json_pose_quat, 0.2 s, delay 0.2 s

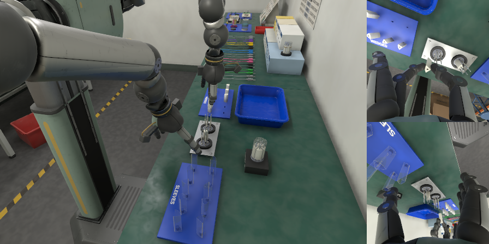R 398 -133 104, 17 33 -93, -89 46 0, 126, tips 0 -75 145, 23 74 147, 0 74 147, -23 74 147. L 466 85 134, -4 8 -100, 26 -96 -9, 8, tips 0 14 144, 23 -91 138, 0 -11 146, -23 -90 138. Base. Camera 560 -671 568, -21 79 -58, 97 24 -3
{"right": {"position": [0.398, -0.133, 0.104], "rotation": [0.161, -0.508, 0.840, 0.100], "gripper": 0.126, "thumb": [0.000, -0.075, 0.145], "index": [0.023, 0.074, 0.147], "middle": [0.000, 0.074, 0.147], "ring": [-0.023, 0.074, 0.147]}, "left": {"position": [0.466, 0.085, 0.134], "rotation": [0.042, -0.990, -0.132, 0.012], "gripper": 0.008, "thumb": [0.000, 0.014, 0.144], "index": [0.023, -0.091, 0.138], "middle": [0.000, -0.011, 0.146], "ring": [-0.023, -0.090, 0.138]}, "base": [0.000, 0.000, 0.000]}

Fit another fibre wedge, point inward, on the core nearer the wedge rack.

{"left": {"position": [0.461, 0.068, 0.126], "rotation": [0.039, -0.991, -0.129, 0.012], "gripper": 0.000, "thumb": [0.000, 0.011, 0.143], "index": [0.023, -0.095, 0.135], "middle": [0.000, -0.008, 0.145], "ring": [-0.023, -0.090, 0.139]}, "base": [0.000, 0.000, -0.001]}
